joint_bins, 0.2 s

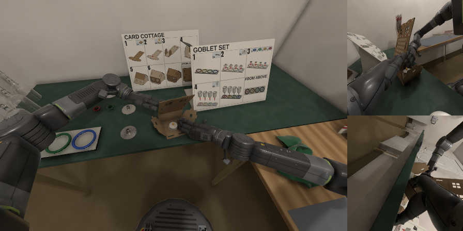R joints 62 54 -81 122 -2 -17 -13, 504 -64 13, 91 22 -34, -23 97 2, 96, tips 15 -13 123, 21 108 123, 4 106 125, -12 107 121, -28 105 102. L joints 82 41 -78 69 143 -80 -61, 497 128 50, -44 -38 -81, -10 92 -38, 29, tips 56 -104 74, 27 -143 98, 4 -153 102, -18 -144 98, -40 -121 87. Torso joints 177. Base. Head 3 40. Camera 162 5 473, 64 4 -77, 5 -100 -1

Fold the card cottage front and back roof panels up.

128 128 128 128 128 128 128 255 128 128 128 127 127 128 128 128 128 128 128 128 128 128 128 127 129 128 132 127 131 129 71 128 128 128 128 127 127 128 128 128 128 128 128 128 128 128 128 128 128 128 128 128
